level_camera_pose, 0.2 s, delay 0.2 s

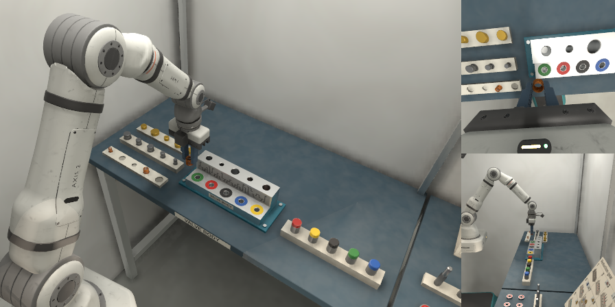R -84 728 781, 0 100 1, 83 1 -56, 23. Base. Camera 850, 3 67 74, 100 -5 0
R479682445500600501583501444023 B500500500

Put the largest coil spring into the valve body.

R504681443500600501583500444000
